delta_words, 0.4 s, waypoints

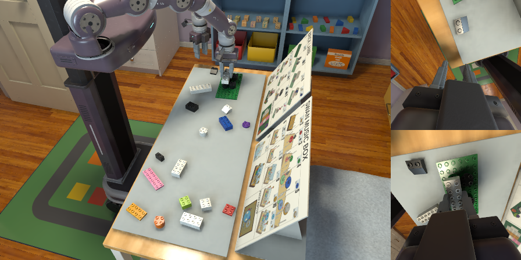R 92 808 1173, 1 100 -1, 97 -1 -24, 31. L -21 789 1329, -1 100 -1, -74 -1 -67, 39. Base. Camera 873, -4 70 71, 100 6 0

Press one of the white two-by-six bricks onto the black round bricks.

R left 1 down 2 close 31 L right 0 B500500500
